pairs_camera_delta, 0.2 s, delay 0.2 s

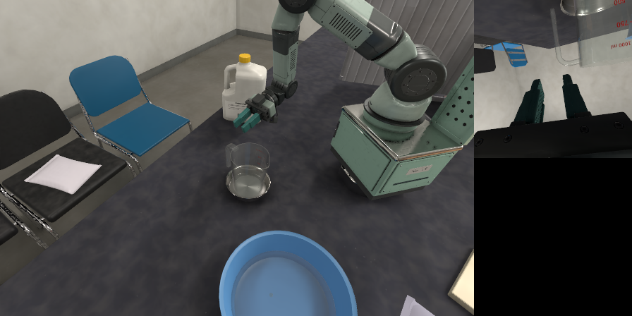R 14 -110 807, -70 67 -25, 67 50 -55, 30. Camera 651, 0 -73 -69

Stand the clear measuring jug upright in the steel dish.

position x=-8 y=-42 z=-23 rotation rx=+0.0 ry=+3.4 rz=+3.2
